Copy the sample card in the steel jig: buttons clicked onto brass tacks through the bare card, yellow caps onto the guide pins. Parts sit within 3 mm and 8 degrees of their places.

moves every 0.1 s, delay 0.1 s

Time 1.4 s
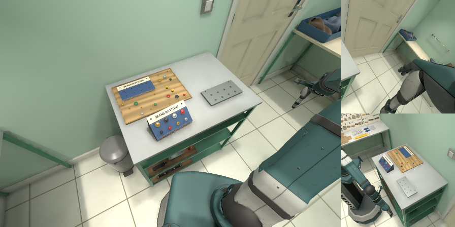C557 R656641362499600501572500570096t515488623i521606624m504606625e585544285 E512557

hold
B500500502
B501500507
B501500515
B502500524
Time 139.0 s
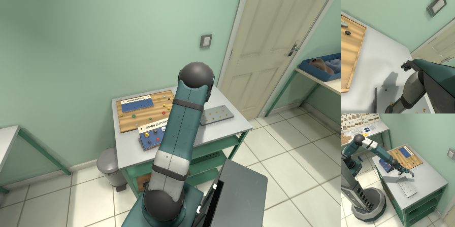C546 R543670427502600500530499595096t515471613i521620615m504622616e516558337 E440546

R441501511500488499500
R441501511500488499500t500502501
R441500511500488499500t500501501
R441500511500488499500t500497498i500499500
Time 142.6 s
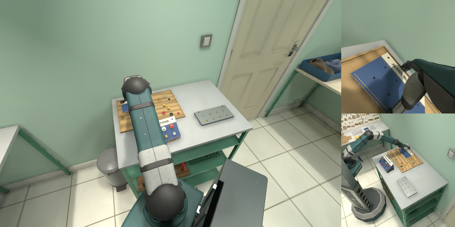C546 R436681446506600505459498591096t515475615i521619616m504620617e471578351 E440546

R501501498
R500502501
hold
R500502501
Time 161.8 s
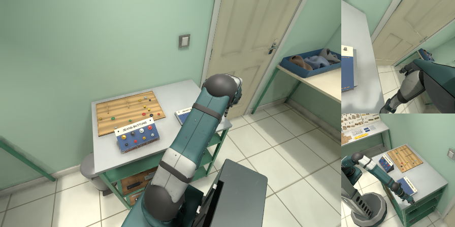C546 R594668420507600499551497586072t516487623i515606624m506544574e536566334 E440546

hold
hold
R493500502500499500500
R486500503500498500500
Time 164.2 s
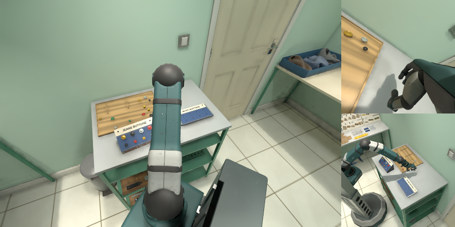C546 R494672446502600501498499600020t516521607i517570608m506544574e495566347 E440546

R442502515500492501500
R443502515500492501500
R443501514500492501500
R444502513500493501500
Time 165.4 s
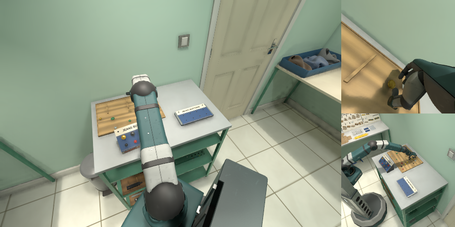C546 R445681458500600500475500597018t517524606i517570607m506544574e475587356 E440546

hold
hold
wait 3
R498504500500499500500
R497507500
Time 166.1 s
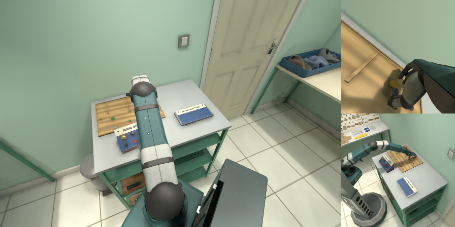C546 R445681458500600500475500597018t517524606i517570607m506544574e475587356 E440546

R497509500
R498507500
R499506500
hold
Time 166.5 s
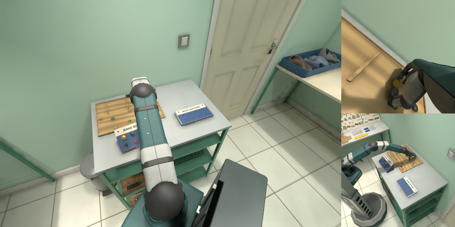C546 R444684458500600500474500597018t517524606i517570607m506544574e475590357 E440546

R500502500
hold
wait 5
Rt500504500i500495500
hold
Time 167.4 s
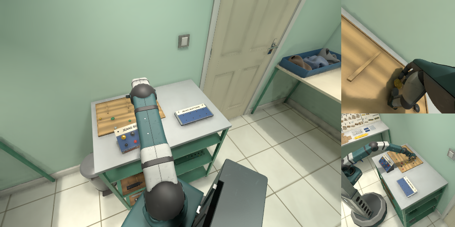C546 R444685458500600500474500597018t517524606i517570607m506544574e475590357 E440546

hold
Rt500502500i500495500
Rt500502500
Rt500497500i500498500
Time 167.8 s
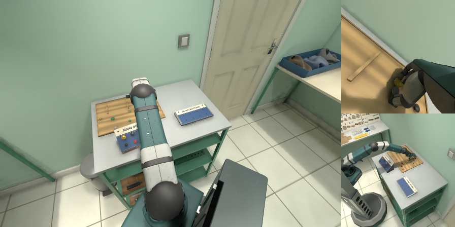C546 R444685458500600500474500597012t517528606i517565608m506544574e475590357 E440546

Rt500498499i500500499m500500499
Rm500500498
Rt500502500i500498500
hold
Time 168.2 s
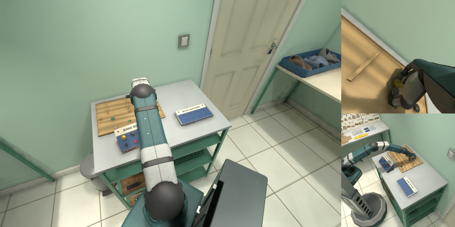C546 R444685458500600500474500597013t517526606i518564607m506544573e475590357 E440546

Rm500500499
hold
Ri500499499
hold
hold
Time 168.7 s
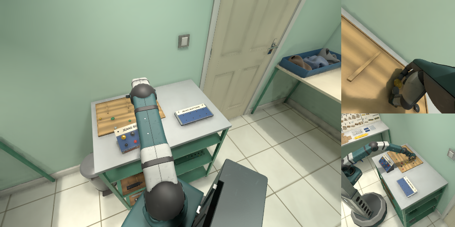C546 R444685458500600500474500597011t517527607i518564608m506544572e475590357 E440546

hold
hold
R500497500t500501499i500498499m500500499
R500494500m500500498
R501487499t500502499i500497499
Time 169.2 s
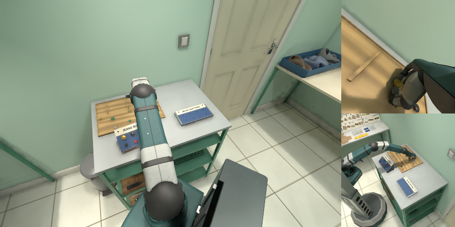C546 R444684458500600500474500597011t517528606i518564607m506544571e475589357 E440546

R504481498m500500498
R512476495500501500500
R521476490500503500500
R531482484500504500500
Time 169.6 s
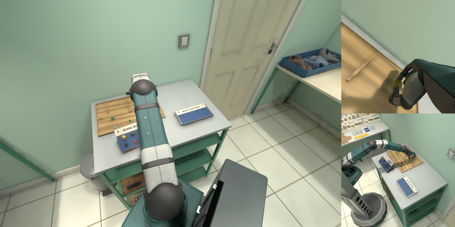C546 R448675456500600500476500597010t517528606i518564608m506544569e477581354 E440546

R540489479499505500500
R546495477499506500500
R550498476499507500500
R551500475500508500500
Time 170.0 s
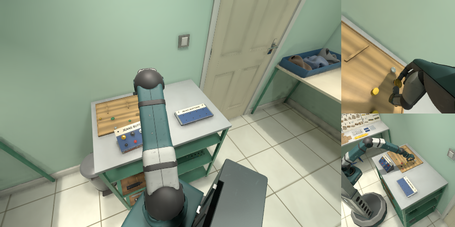C546 R466673447500600500485500599010t517528606i518564608m506544569e485568348 E440546

R551500475500508500500
R552500475499508500500
R552500475499508500500
R551501475499509500500
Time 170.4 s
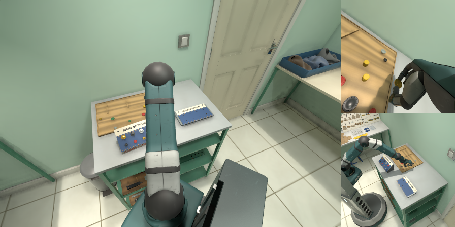C546 R486673437500600500497500600010t517528606i518564608m506544569e493560343 E440546

R552500475499509500500
R552500476500509500500
R550501476500509500500
R545502478499509500500
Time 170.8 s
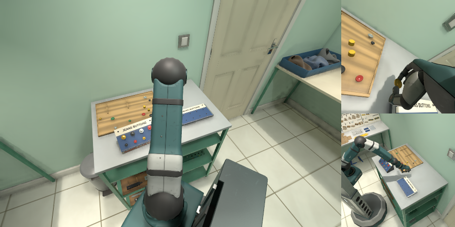C546 R506673426500600501510499599010t517528606i518564608m506544569e501555338 E440546

R541503481499508500500
R534507485500506499500
R527511487500505499500
R517512492
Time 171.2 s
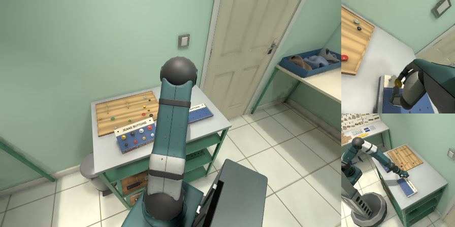C546 R520675420500600500520500598010t517528606i518564608m506544569e507555336 E440546

R509512496499502500500
R504508498
hold
hold
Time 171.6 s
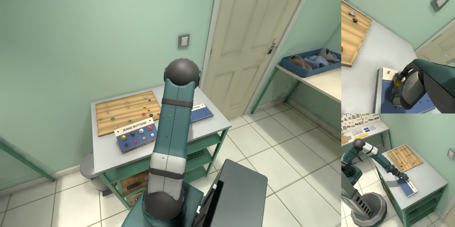C546 R522679418500600500521500598010t517528606i518564608m506544569e508556337 E440546

hold
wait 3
R501502500
R501503500
R501504499501500500500
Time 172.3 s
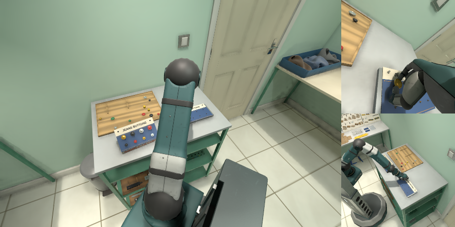C546 R523679418500600500521500598010t517528606i518564608m506544569e509556338 E440546

R500503499
hold
R500500501500500500500
hold
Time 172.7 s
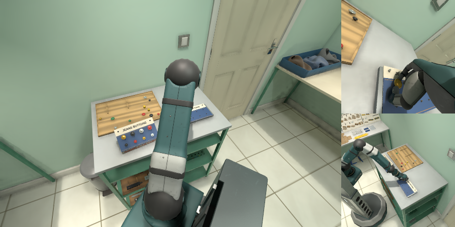C546 R523680418500600500521500598010t517528606i518564608m506544569e509557338 E440546

hold
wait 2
R500501500
hold
R500502500
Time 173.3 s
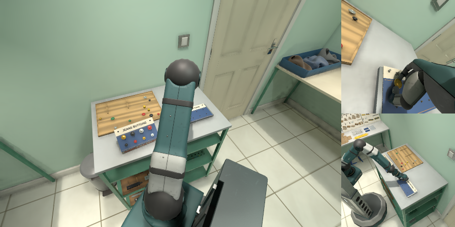C546 R523680418500600500521500598010t517528606i518564608m506544569e509557338 E440546

R500502500
R500502500
R500502500
hold
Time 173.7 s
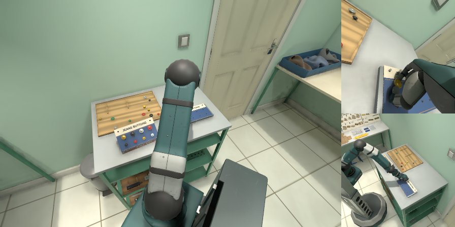C546 R523681418500600500521500598010t517528606i518564608m506544569e509558339 E440546

R500501500
hold
hold
hold
hold
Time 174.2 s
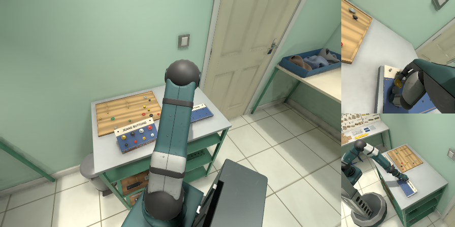C546 R523682419500600500521500598010t517528606i518564608m506544569e509558339 E440546

R500501500t500503499i501495499m500500499
R500503500t500505498i501493497m500501498
R500504500t500506498i501492497m500500497
R500504500t501507498m500500497
R500504499m500500497
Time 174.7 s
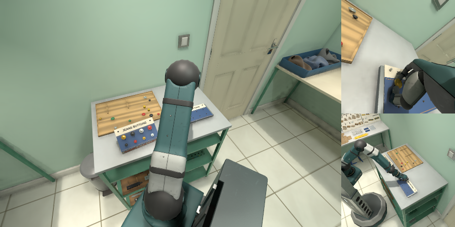C546 R523682419500600501521499598009t517529606i518563607m506544566e509558339 E440546

hold
R500505500m500501498
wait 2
R500503500
R500502500
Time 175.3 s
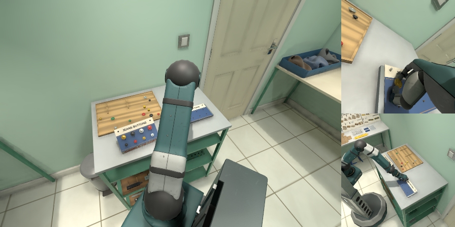C546 R523682419500600501521499598009t517529606i518563607m506545563e509558340 E440546

R501501500
Rt500505498i501494498
R501501500t500502499i500498499
Rt500499500i500501500
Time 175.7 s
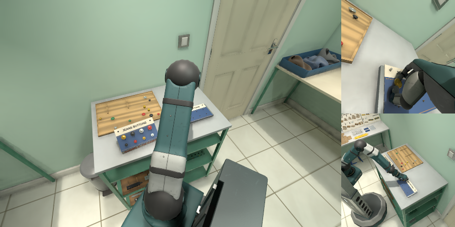C546 R523682419500600501521499598010t518529607i518563608m506545563e509558339 E440546

R500501500t500497500i500503500
Rt499494502i499504500
Rt499495501
Rt499496500i499503500
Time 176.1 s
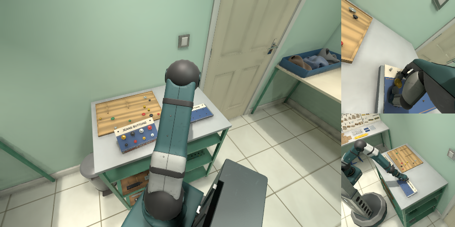C546 R523682418500600501521499598015t517526607i517566607m506545563e509558339 E440546

hold
Ri500501500
hold
R500500500
R500497500
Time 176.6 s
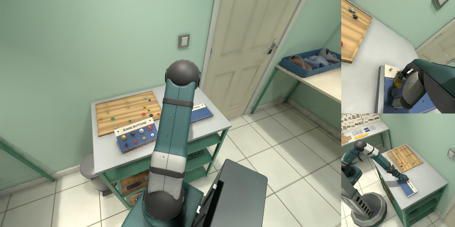C546 R523682418500600500521500598018t517523606i517568607m506545563e509558339 E440546

R500493500
R497487500t500501500i500501500m500499503
R492483500500499500500m500499507
R482483500500497500500i500501500m500498507
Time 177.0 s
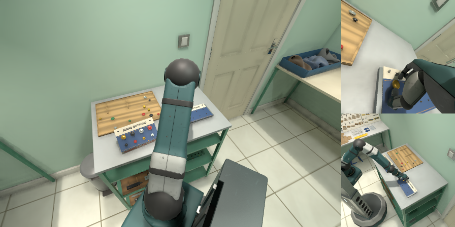C546 R521678418500600500521500598018t517524607i517569607m506544566e508555337 E440546

R472486501500495500500m500500506
R462491501500494501500m500500505
R455495501500493502500
R450499501500493502500
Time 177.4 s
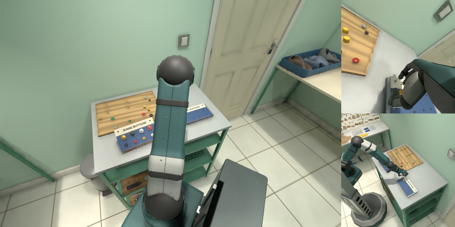C546 R507673419499600500513500599017t517524606i517570607m506543573e502552334 E440546

R447500501500493503500
R445500501500494503500
R446500500500494503500
R451503501500494503500
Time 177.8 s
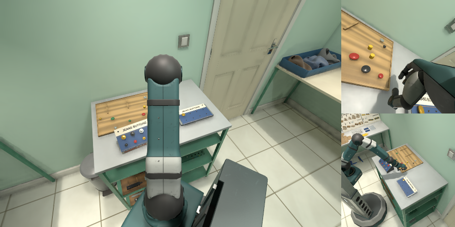C546 R486673419495600500503500600017t517524606i517570607m506543574e494552335 E440546

R458506501500494502500
R467511501500495501500
R475514500500496501500
R485515500
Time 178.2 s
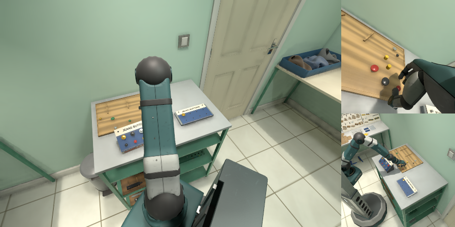C546 R473677419493600499496500600017t517524606i517570607m506543574e488555338 E440546

R492512500500499500500
R497507500
hold
R499500500501500500500
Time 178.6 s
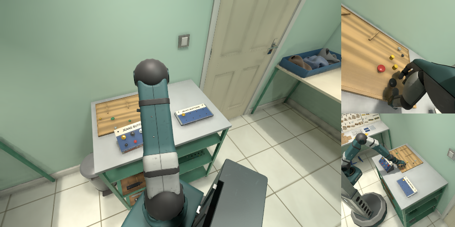C546 R471681419493600499495500600017t517524606i517570607m506543574e487558339 E440546

R500500499
hold
hold
hold
R496504502
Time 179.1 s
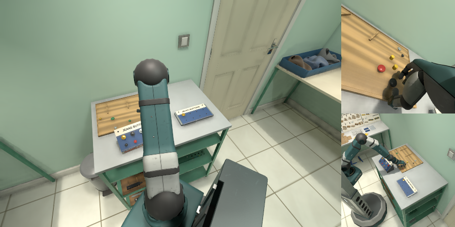C546 R470681419493600500495500600017t517524606i517570607m506543574e487557339 E440546

R493507503500499500500
R493509502
R496508501
R499506500500500500500
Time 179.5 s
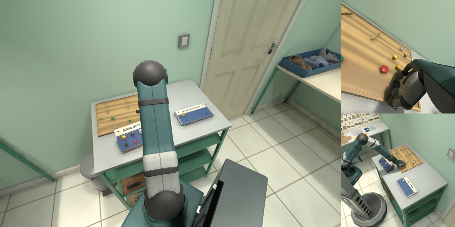C546 R468684420493600500494500600017t517524606i517570607m506543574e486560341 E440546

R500504500
hold
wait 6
Rt501505500i500495500
hold
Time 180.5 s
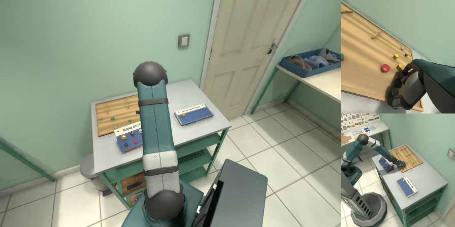C546 R468685420493600500494500600017t517524606i517569607m506543574e486561342 E440546

hold
Ri500495500
Rt500498500i500499500
Rm500500499
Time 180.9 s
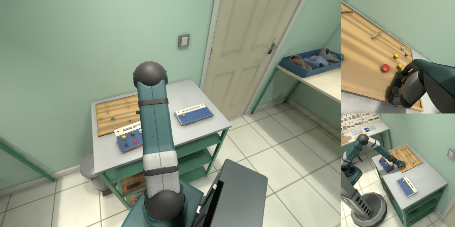C546 R468685420493600500494500600012t517527607i517565608m506543574e486561342 E440546

Rm500500498
Rt500502499i500498499
Rt500502499
Rm500500499
hold
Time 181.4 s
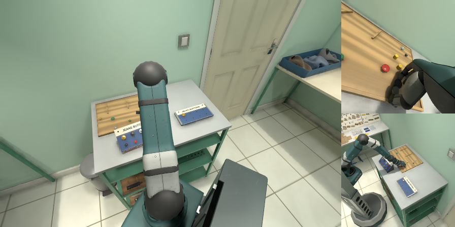C546 R468685420493600500494500600012t517527606i518564608m506543572e486561342 E440546

R500499500t500501500i500498499m500500499
R500496500m500500498
R501491500i500497499
R502484500t500501499m500500498
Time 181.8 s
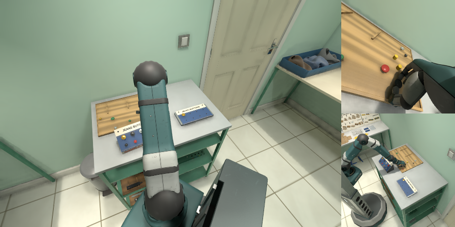C546 R468683420493600500494500600011t517528606i518564607m506543570e486560341 E440546

R508479501500501500500
R517476501500503500500
R529479501500506500500
R541486501499508500500
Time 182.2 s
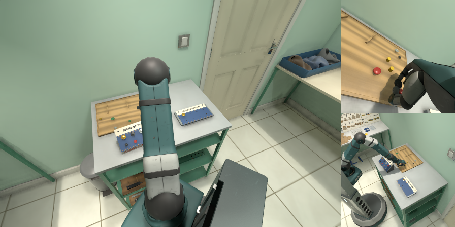C546 R475675421493600500498499600011t517528606i518564607m506543569e489554336 E440546

R550493502499510500500
R555497503500511500500
R557500503500511500500
R557501503500511500500
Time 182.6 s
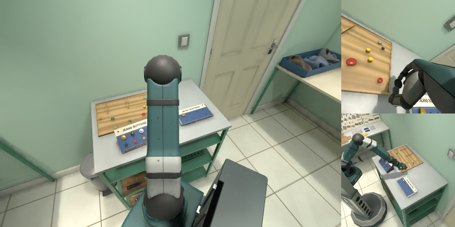C546 R496673421493600501513500599011t517528606i518564607m506543569e498553335 E440546

R557500503500511500500
R558500502500511500500
R555501501500510499500
R550502502500509499500
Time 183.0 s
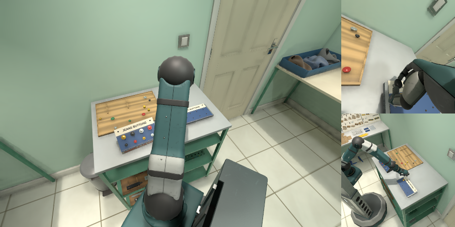C546 R518673423493600502528500596011t517528606i518564607m506543569e506554336 E440546

R542506502500507499500
R534509501500506500500
R524511500500504500500
R515512500
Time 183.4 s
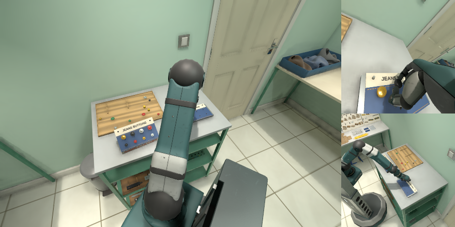C546 R532676423493600502536501593011t517528606i518564607m506543569e512558338 E440546

R507510499501501499500
hold
hold
hold
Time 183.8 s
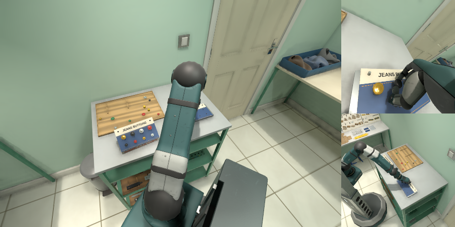C546 R533679423493600503537500593011t517528606i518564607m506543569e513559339 E440546

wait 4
R501501501
R502502501
R502502501
R501502500
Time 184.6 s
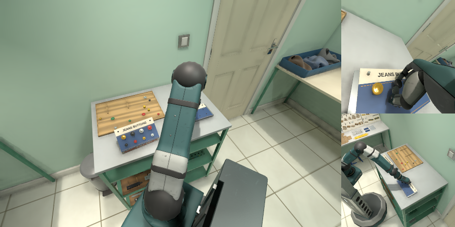C546 R534679423494600503537500593011t517528606i518564607m506543569e514560339 E440546

hold
hold
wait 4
R499501499499500501500
hold
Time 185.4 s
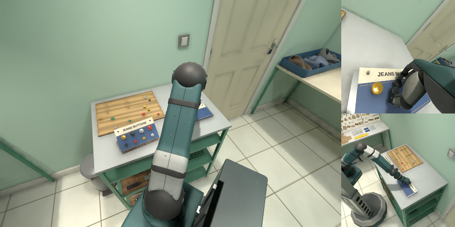C546 R534680423494600503537500593011t517528606i518564607m506543569e514560340 E440546

R500501500500500500500
hold
R500502500
hold
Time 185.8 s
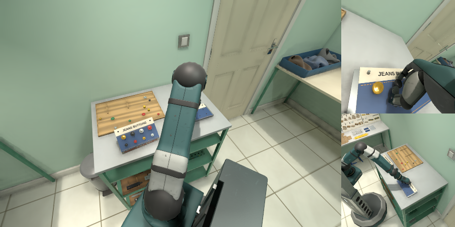C546 R534680423493600502537500593011t517528606i518564607m506543569e514560340 E440546

R500502500
R500502500
hold
R500501500
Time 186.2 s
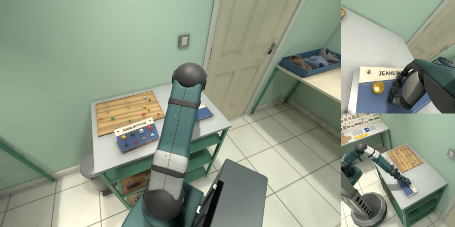C546 R534681423493600502537500593011t517528606i518564607m506543569e514561340 E440546

hold
hold
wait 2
R500501500t500502500m500500499
R500503500i500497499m500501498
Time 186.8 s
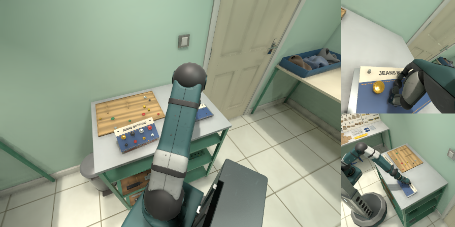C546 R534681423493600502537500593011t517528606i518564607m506543569e514561340 E440546

R500504500i500496499
R500504500t500502499m500501498
R500504500t500503499i501495498m500500498
Rm500500497
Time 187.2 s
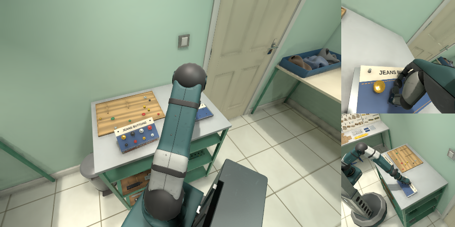C546 R534682423493600503537500593011t518529606i518564607m506545567e514561341 E440546

R500504500t500504499i501494498
Rt500505499
Rt500505498i501493497m500501499
Rt500506498
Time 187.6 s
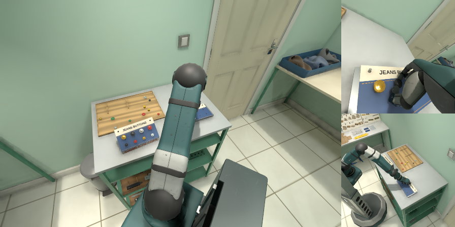C546 R534682423493600503537500593010t518529606i518563607m506545564e514561341 E440546

Rm500500499
Ri501493498m500500499
hold
R500502500
R500501500
R500500501
